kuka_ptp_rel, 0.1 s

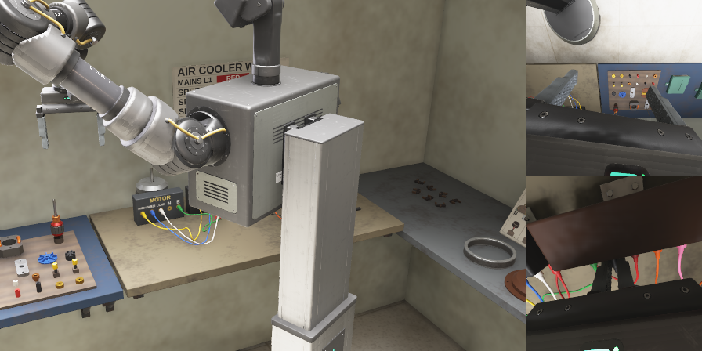R joints 65 57 -96 82 -59 -12 -41, 481 -488 51, 6 -3 -100, -45 -89 0, 11. L joints 154 45 -121 134 -73 42 133, 359 302 506, 0 0 -100, 64 77 0, 110. Torso joints 864. Base. Camera -737 1063 969, 55 -74 -39, -80 -60 2

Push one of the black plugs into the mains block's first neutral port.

R: PTP_REL {A1 0.13, A2 -0.38, A3 0.01, A4 -1.30, A5 -0.01, A6 0.58, A7 -0.76}
R: GRIP(6.8)
L: PTP_REL {A1 -0.09, A2 -0.08, A3 -0.03, A4 -0.12, A5 0.00, A6 -0.04, A7 -0.07}
